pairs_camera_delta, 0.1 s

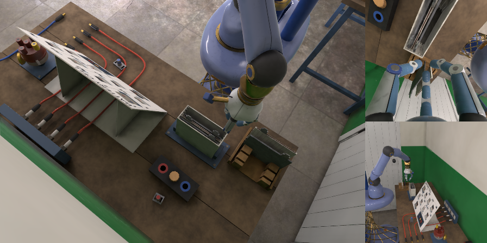R 143 1 716, -7 41 91, 58 -72 37, 20, tips 0 -18 147, 16 9 147, -16 9 147. Base. Camera 1629, 7 -41 -91

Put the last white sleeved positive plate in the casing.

position x=+37 y=+6 z=+0 rotation rx=-0.1 ry=+0.2 rz=-0.1 grip=+1 thumb thumb_x=+0 thumb_y=+0 thumb_z=+0 index index_x=+0 index_y=+0 index_z=+0 middle middle_x=+0 middle_y=+0 middle_z=+0 | base forward=+0 left=+0 turn_left=+0.0
